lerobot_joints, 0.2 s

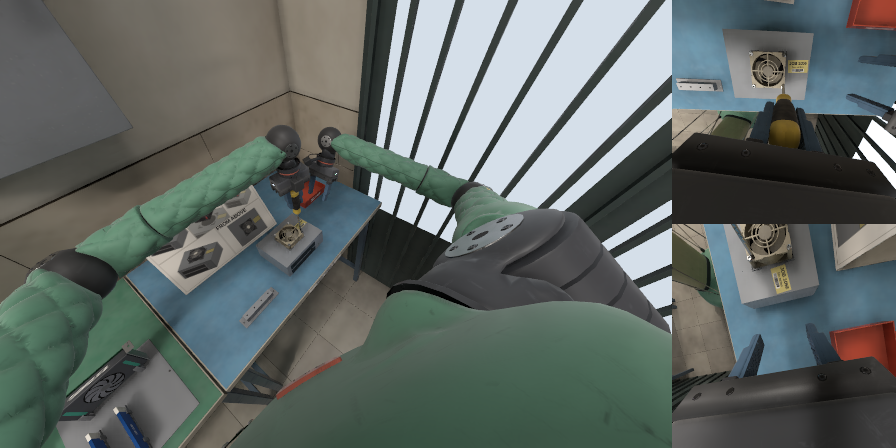R joints 26 56 -28 104 85 -94 -76, 684 -402 163, -12 41 -91, 96 28 0, 60. L joints 68 2 -79 97 69 -102 96, 616 -271 254, 0 0 -100, 10 -100 0, 29. Torso joints 877. Base. Head -38 50. Camera 125 -55 771, 50 -39 -77, -62 -79 0
{"right_j1.pos": 26.4, "right_j2.pos": 55.5, "right_j3.pos": -27.8, "right_j4.pos": 103.7, "right_j5.pos": 85.0, "right_j6.pos": -93.8, "right_j7.pos": -76.4, "right_grip.pos": 54, "left_j1.pos": 68.3, "left_j2.pos": 2.1, "left_j3.pos": -78.6, "left_j4.pos": 97.5, "left_j5.pos": 68.6, "left_j6.pos": -102.0, "left_j7.pos": 96.3, "left_grip.pos": 26, "t1.pos": 876.9, "forward.pos": 0.0, "left.pos": 0.0, "turn_left.pos": 0.0, "pan.pos": -38.1, "tilt.pos": 49.9}

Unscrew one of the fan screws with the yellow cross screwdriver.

{"right_j1.pos": 26.4, "right_j2.pos": 55.5, "right_j3.pos": -27.8, "right_j4.pos": 103.6, "right_j5.pos": 85.0, "right_j6.pos": -93.8, "right_j7.pos": -76.4, "right_grip.pos": 54, "left_j1.pos": 67.6, "left_j2.pos": 2.1, "left_j3.pos": -78.0, "left_j4.pos": 97.4, "left_j5.pos": 68.3, "left_j6.pos": -102.2, "left_j7.pos": 100.0, "left_grip.pos": 0, "t1.pos": 876.7, "forward.pos": 0.0, "left.pos": 0.0, "turn_left.pos": 0.0, "pan.pos": -38.0, "tilt.pos": 49.9}
